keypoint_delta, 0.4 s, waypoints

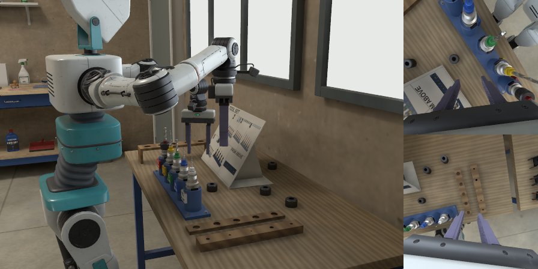R 61 287 1100, 0 100 0, -6 0 -100, 40. L -17 440 1518, -1 100 0, -99 -1 15, 64. Base. Camera 580, 0 24 97, 100 1 0

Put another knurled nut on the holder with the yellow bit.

R500500500500500500500500500 L541535438517501437485500564 B500500500
